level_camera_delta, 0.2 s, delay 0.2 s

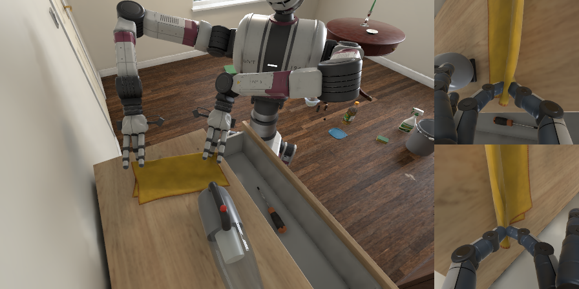R -258 573 480, 9 81 -58, 9 -58 -81, 0, tips 0 -9 145, 23 89 140, 0 6 147, -23 89 140. L -22 572 508, -26 77 -59, -9 58 81, 0, tips 0 10 144, 23 -78 145, 0 -7 147, -23 -78 145. Camera 826, 0 73 69, 100 0 0

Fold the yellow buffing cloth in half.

R497532534489502501500t500528483i500501499m500460469r500501499 L496532534489505506500t500474485i500500500m500540471r500500500
